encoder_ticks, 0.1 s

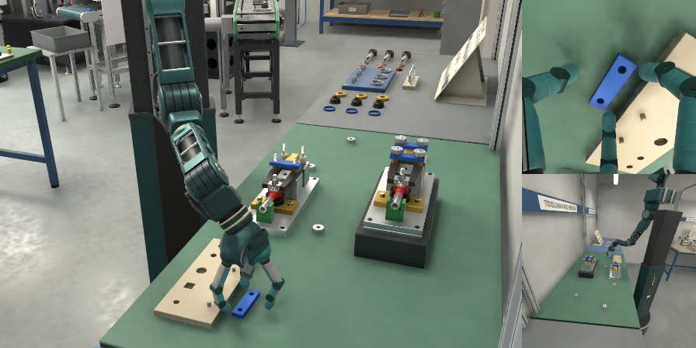R joints -9 22 62 34 -59 120, 530 124 24, 0 0 -100, -54 -84 0, 74, tips 0 -45 152, 39 23 152, -40 23 153. Torso joints 837. Base. Camera 1401 36 699, -89 12 -43, 15 99 -2
1948,2299,2749,2437,1373,3418,74,0,-45,152,39,23,152,-40,23,153,837,0,0,2048

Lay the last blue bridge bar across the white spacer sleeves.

1948,2304,2720,2446,1394,3400,74,0,-44,152,39,23,153,-40,23,153,837,0,0,2048
